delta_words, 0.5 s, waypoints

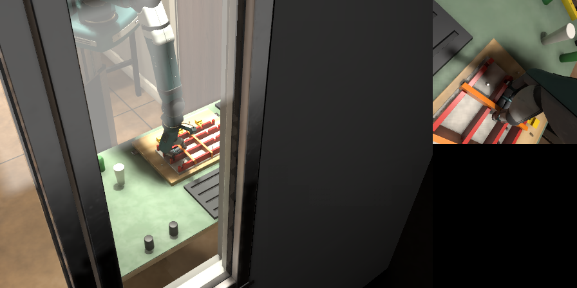R -121 1231 1367, 41 80 44, -73 58 -36, 4, tips 14 27 126, 21 44 117, 5 48 119. Base. Camera 1257, 1 66 75, 100 -1 0

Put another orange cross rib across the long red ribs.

R down 1 tipaway 0 open 13t503489500i501503502m500502502 B500500500
